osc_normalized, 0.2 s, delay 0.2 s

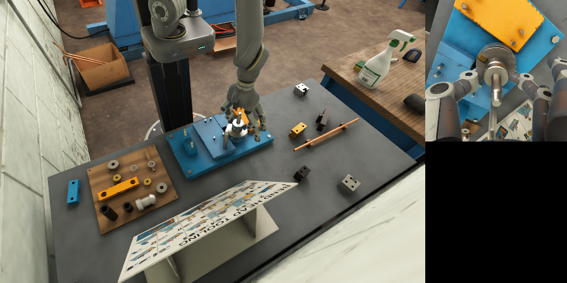R 532 69 104, 2 -2 -100, 85 53 0, 37, tips 0 -31 176, 30 94 177, 0 29 178, -30 94 176. Base. Camera 967 -287 729, -51 29 -81, 47 88 2

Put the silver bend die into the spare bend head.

[0.003, 0.002, -0.012, 0.000, 0.000, 0.000, 0.72, 0.000, -0.071, 0.035, 0.000, 0.000, 0.000, 0.000, 0.113, 0.069, 0.000, 0.000, 0.000, 0.000, 0.000, 0.000]
